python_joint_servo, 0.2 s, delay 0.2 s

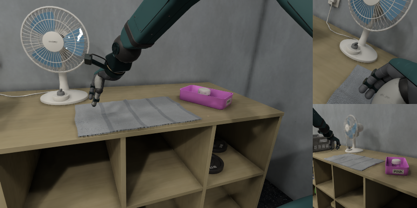R joints -24 37 89 8 28, 683 305 773, 7 34 -94, 100 2 9, 36, tips 15 22 124, 21 73 125, 4 73 125. Torso joints 399. Camera 14 336 993, 88 -34 -34, -35 -94 4
arm.servo_j([-0.414, 0.640, 1.561, 0.140, 0.495])
arm.gripper.move(0.036)
arm.move_thumb(0.015, 0.022, 0.124)
arm.move_index(0.021, 0.073, 0.125)
arm.move_middle(0.004, 0.073, 0.125)
torso.move(0.399)

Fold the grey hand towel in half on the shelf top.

arm.servo_j([-0.444, 0.541, 1.690, 0.178, 0.553])
arm.move_index(0.021, 0.072, 0.125)
arm.move_middle(0.004, 0.072, 0.125)
